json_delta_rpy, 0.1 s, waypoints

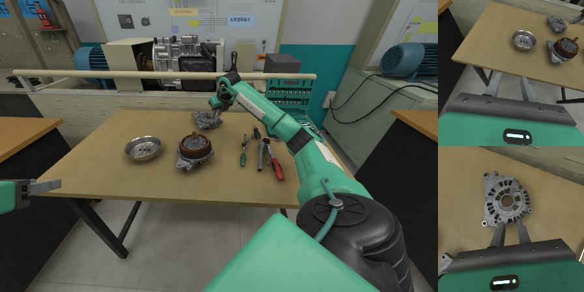R 705 -563 91, 47 -5 -88, -17 -99 -3, 26. L 551 72 198, 59 -49 -64, -65 -76 -1, 44. Camera 119 -59 488, 59 -53 -62, -67 -75 0

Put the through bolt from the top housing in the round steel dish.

{"right": {"position": {"x": -1.7, "y": 19.8, "z": -5.1}, "rotation": {"roll": -0.4, "pitch": 4.5, "yaw": -11.6}}, "left": {"position": {"x": -0.1, "y": -0.2, "z": 0.7}}}
